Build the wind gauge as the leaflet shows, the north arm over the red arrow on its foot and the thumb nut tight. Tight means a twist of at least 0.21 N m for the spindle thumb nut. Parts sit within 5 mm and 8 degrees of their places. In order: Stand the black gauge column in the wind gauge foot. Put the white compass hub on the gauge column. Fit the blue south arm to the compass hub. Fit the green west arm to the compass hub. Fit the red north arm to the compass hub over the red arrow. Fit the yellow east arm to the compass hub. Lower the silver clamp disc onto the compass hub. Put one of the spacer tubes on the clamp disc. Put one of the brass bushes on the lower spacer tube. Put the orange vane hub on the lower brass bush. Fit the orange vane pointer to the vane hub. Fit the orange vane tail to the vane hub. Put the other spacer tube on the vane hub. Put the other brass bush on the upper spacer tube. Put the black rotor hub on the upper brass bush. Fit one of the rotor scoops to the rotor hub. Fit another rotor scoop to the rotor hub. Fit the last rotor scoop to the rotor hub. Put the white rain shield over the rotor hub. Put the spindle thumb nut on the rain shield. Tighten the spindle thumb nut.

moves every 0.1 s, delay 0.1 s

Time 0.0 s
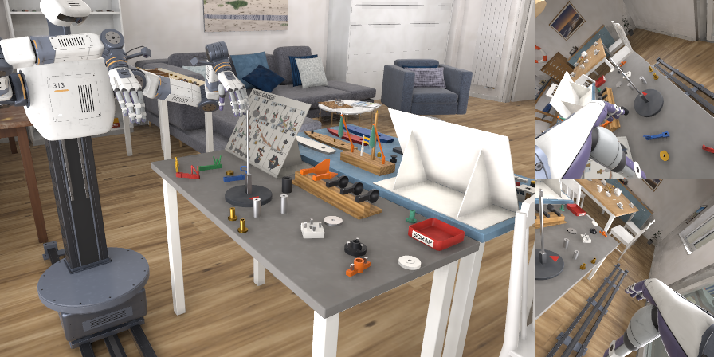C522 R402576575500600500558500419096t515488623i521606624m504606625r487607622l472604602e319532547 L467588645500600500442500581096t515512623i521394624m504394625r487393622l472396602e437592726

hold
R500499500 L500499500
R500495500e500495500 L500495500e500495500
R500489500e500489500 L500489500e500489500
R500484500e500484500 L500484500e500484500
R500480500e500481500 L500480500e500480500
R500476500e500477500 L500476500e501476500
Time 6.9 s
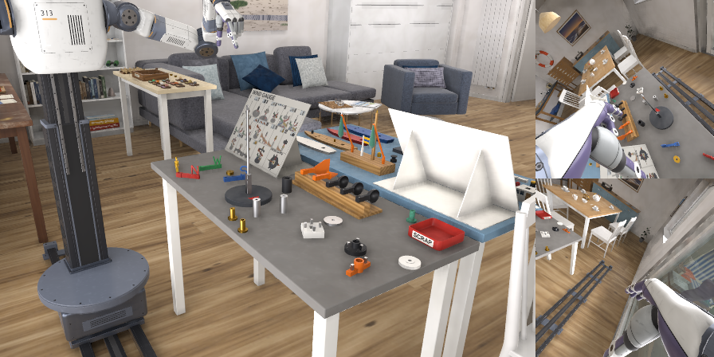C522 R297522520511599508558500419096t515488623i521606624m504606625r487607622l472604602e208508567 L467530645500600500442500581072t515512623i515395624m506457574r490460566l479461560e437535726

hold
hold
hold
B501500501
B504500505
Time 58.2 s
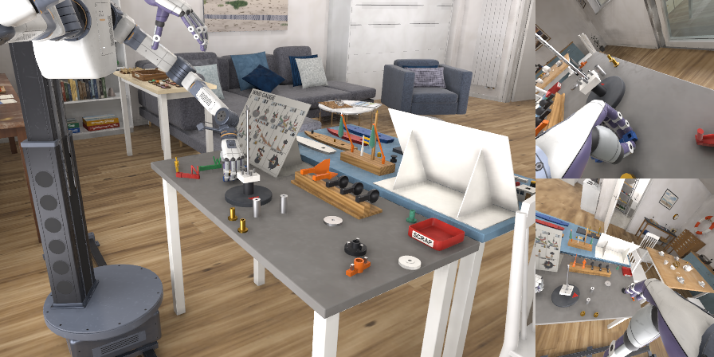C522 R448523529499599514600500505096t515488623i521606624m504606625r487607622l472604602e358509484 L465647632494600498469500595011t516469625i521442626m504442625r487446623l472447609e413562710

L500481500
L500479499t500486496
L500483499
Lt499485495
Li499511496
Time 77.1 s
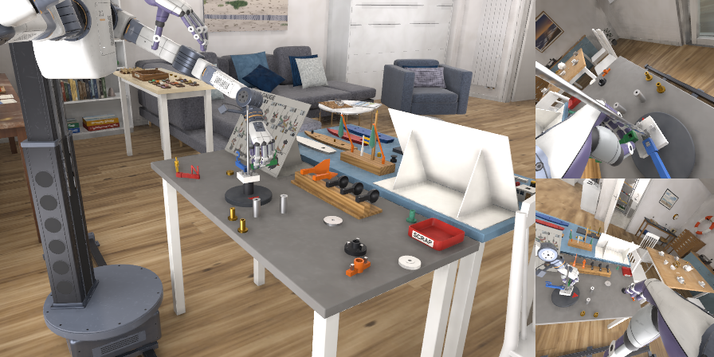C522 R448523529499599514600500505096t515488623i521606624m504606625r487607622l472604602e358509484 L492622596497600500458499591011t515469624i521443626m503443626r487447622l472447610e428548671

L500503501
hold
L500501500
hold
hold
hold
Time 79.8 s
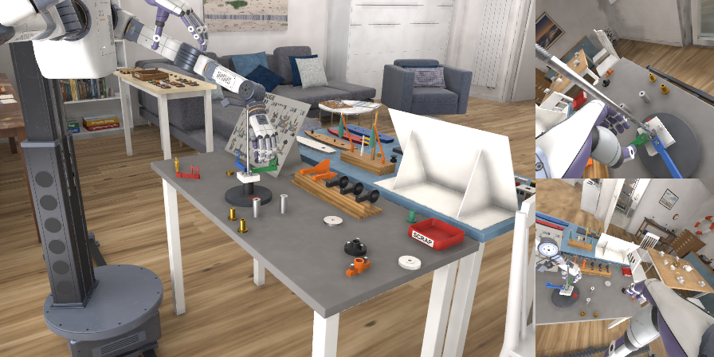C522 R448522529499599514600500505096t515488623i521606624m504606625r487607622l472604602e358509484 L495615598497600500458499591028t515475624i521431625m504431625r487431622l472429609e430545672

hold
L500500500
hold
hold
L495491512e505494524
L489482525500500501500
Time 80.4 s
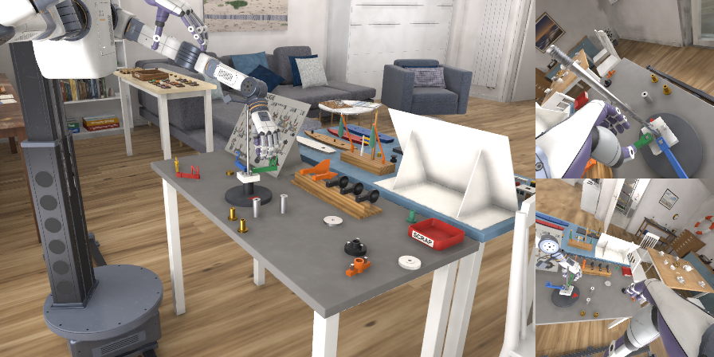C522 R448523529499599514600500505096t515488623i521606624m504606625r487607622l472604602e358509484 L496614598497600500458499591028t515475624i521431625m504431625r487431622l472429609e430544672

L484474541
L480471546
L479468548499500502500
L479467546
L479467545e487481555
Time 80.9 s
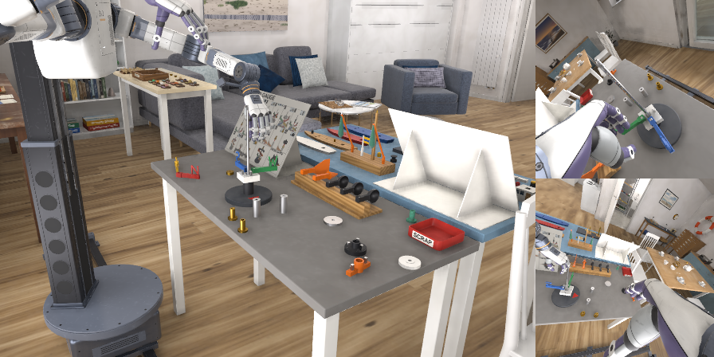C522 R448522529499599514600500505096t515488623i521606624m504606625r487607622l472604602e358509484 L488601617497600499458499591028t515475624i521431625m504431625r487431622l472429609e430538701

L479467546500500502500e484480552
L479467547499500502500e481481549
L479468547499500502500
L479468547
L479469545500500502500
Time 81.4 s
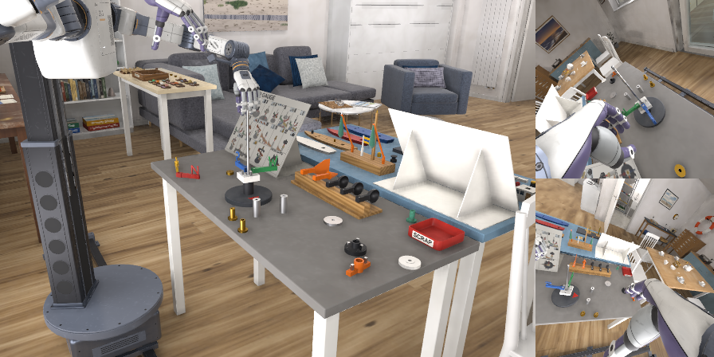C522 R448523529499599514600500505096t515488623i521606624m504606625r487607622l472604602e358509484 L478584640495600498458500591028t515475624i521431625m504431625r487431622l472429609e421530727

L480469545499500502500
L479469547
L479469547500500502500e468481533
L480468547500500502500
L480467547
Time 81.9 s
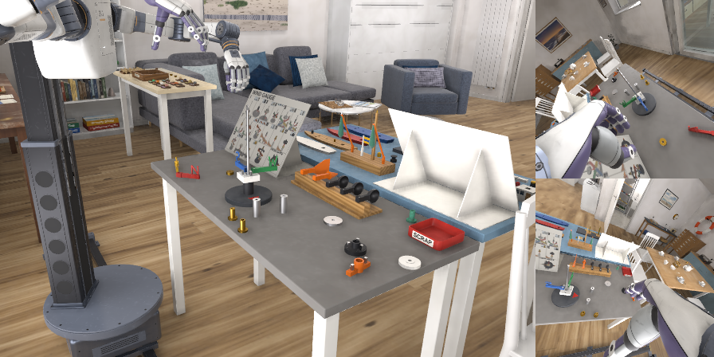C522 R448523529499599514600500505096t515488623i521606624m504606625r487607622l472604602e358509484 L467569663493600497457500590028t515475624i521431625m504431625r487431622l472429609e406522746

L481467546499500502500
L481467546
L480468546499501502500
L479468547
L480469546
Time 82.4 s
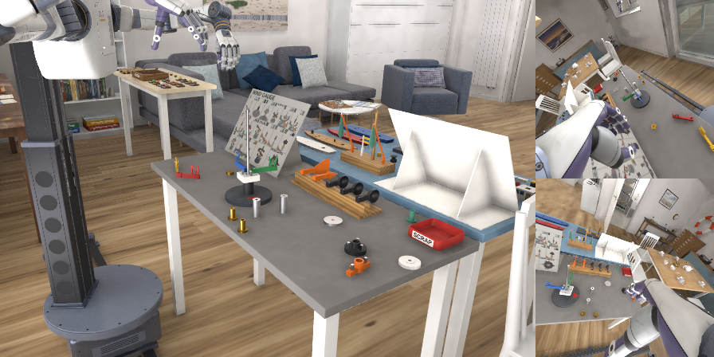C522 R448523529500599514600500505096t515488623i521606624m504606625r487607622l472604602e358509484 L457552687491600496457500590028t515475624i521431625m504431625r487431622l472429609e388515759

L480468546500500502500
L481469545
L481468545
L482468545499500502500
L483468543
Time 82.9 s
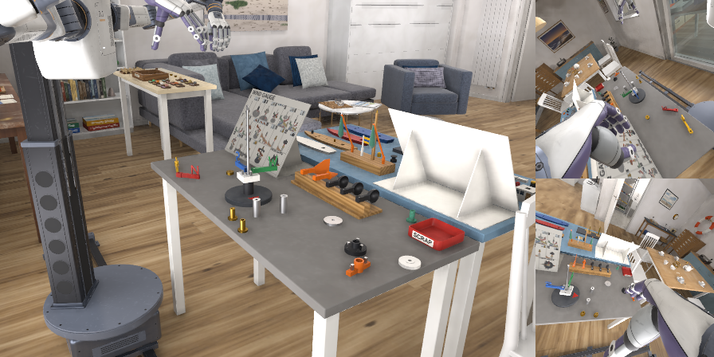C522 R448523529499599514600500505096t515488623i521606624m504606625r487607622l472604602e358509484 L446536710489599495458500591028t515475624i521431625m504431625r487431622l472429609e372510764

L486471541
L488479533500500501500
L491486523
L495494511
hold
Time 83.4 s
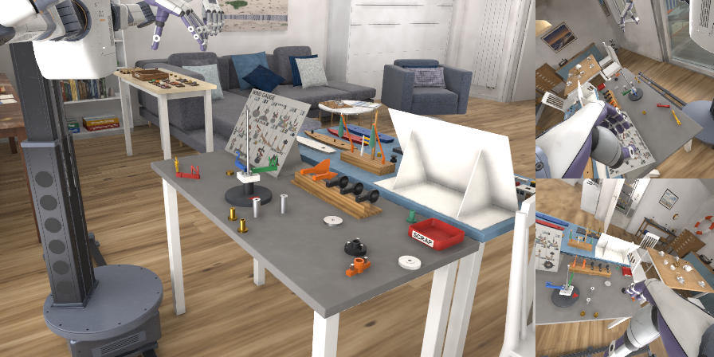C522 R448522529499599514600500505096t515488623i521606624m504606625r487607622l472604602e358509484 L439523728488599494457500591028t515475624i521431625m504431625r487431622l472429609e364508765

hold
hold
hold
hold
R500500502501500500500
R501500507502499500500
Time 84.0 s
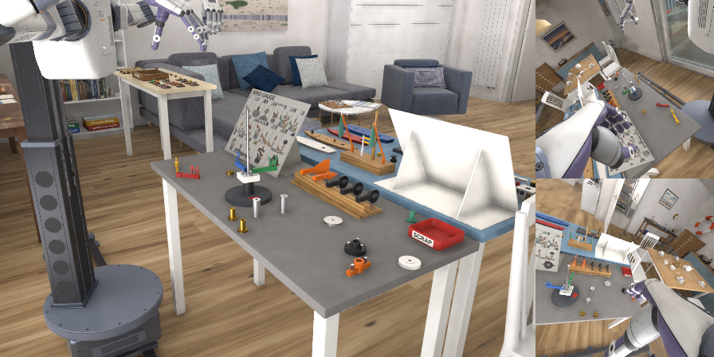C522 R448523529499599514600500505096t515488623i521606624m504606625r487607622l472604602e358509484 L439523729487599494458500591028t515475624i521431625m504431625r487431622l472429609e364508765

R501500515505498501500
R501500524508496501500
R501499531511495502500
R500498539514494503500
R498496546516494504500
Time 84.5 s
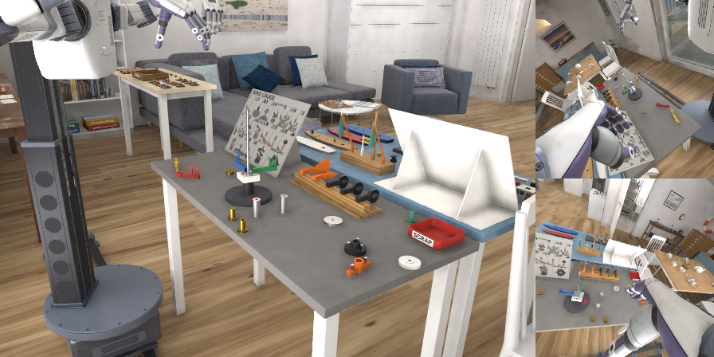C522 R448522539497597525600501510096t515488623i521606624m504606625r487607622l472604602e361508484 L439523729487599494458500591028t515475624i521431625m504431625r487431622l472429609e364508765

R496494552519494506500
R493491558522493508500
R489489562525493511500
R485486564527494514500e520494504
R481482563528495517500e521493505
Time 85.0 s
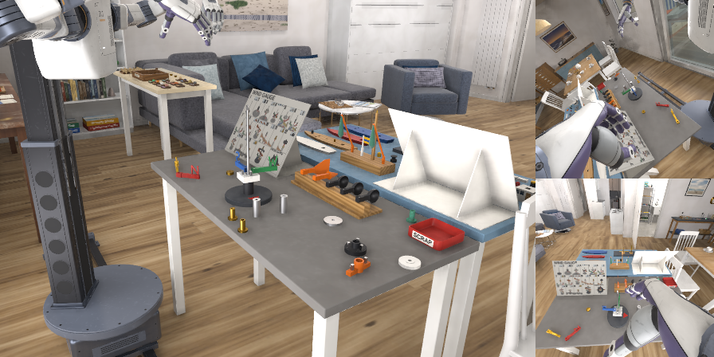C522 R445518567481581555597507523096t515488623i521606624m504606625r487607622l472604602e371506484 L439523729487599494458500591028t515475624i521431625m504431625r487431622l472429609e364508765

R479477563529496521500e523492505
R477474561529496526500e526490507 L500500500
R478472558528498530500e528489509
R481471554527500535500e528491509
R484471550526501540500e530491512
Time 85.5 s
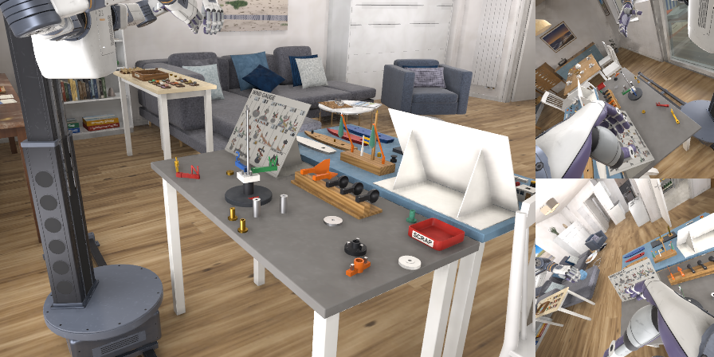C522 R433504600453533582588530538096t515488623i521606624m504606625r487607622l472604602e383502488 L439523729487599494458500591028t515475624i521431625m504431625r487431622l472429609e364508765

R489474545523503543500e530490514
R495480542520505548500e530490515
R502488539516507551500e530489517
R508498537511508553500e531488520
R512509535507511556500e530488521
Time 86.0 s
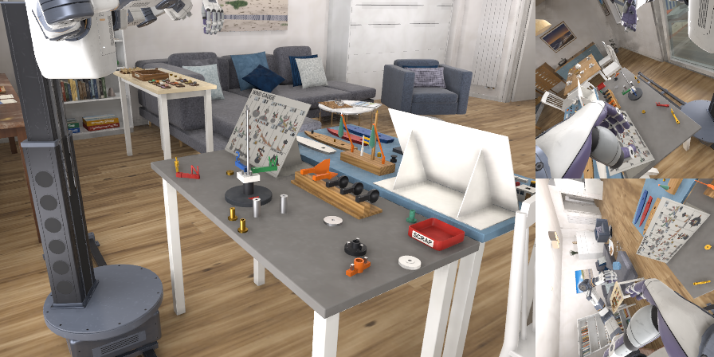C522 R429490623462463585550569553096t515488623i521606624m504606625r487607622l472604602e399496495 L439523729487599494458500591028t515475624i521431625m504431625r487431622l472429609e364508765

R518521533503514559500
R523530531502518564500
R526534527502521565500
R525533523503523562500
R521530518504523558500
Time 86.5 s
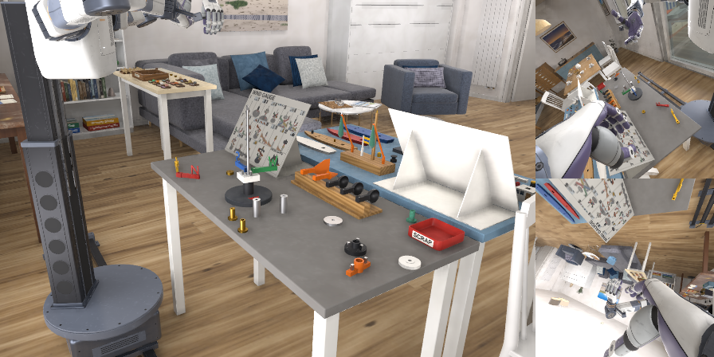C522 R442500640538454580478580556096t515488623i521606624m504606625r487607622l472604602e416493508 L439523729487599494458500591028t515475624i521431625m504431625r487431622l472429609e364508765

R515528514506523554500
R508528511507523552500
R501528509507523550500
R495528507506522549500e519527527
R489527506505522548500e517529528
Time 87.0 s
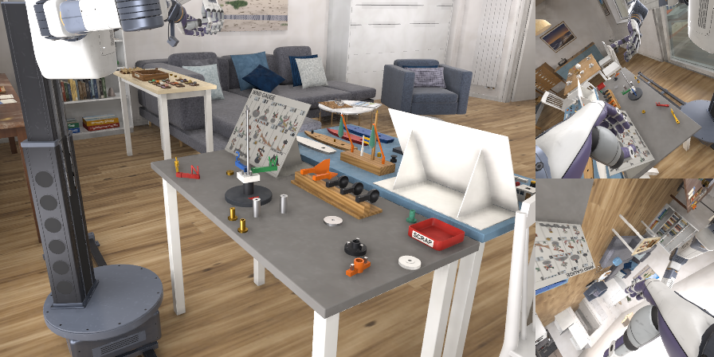C522 R450518646585512551448532579096t515488623i521606624m504606625r487607622l472604602e430503522 L439523729487599494458500591028t515475624i521431625m504431625r487431622l472429609e364508765

R484525504504522545500e514528527
R480523502503521543500e511528525
R478520501502521540500e509527525
R476518500501519537500e507526522
R476514499500518534500e505524521 Le499498501
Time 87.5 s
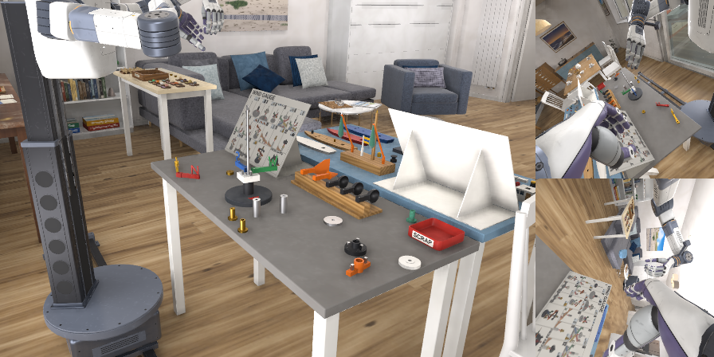C522 R441533647564573524474492596096t515488623i521606624m504606625r487607622l472604602e436518535 L439523729487599494458500591028t515475624i521431625m504431625r487431622l472429609e364508765

R476511497498517531500e503523521
R478508497497516528500e502521521
R479507497497514525500e501520518
R481505496497512521500e500518515
R483503496497510518500e500515512
